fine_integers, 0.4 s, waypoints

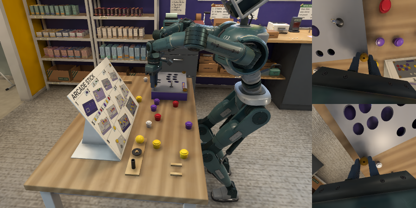R 493 -120 92, 0 0 -100, 27 96 0, 24. L 492 153 89, 0 0 -100, 35 94 0, 24. Base. Camera 378 1232 572, 8 -87 -49, -100 -10 0
49274,-11964,9158,4286,31076,12,2379,49246,15276,8947,-5594,-30896,31,2386,0,0,0

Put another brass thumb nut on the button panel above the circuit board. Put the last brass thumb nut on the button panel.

49293,-11985,8003,4298,31144,84,35,49269,15243,7926,-5589,-30902,39,33,9,9,1
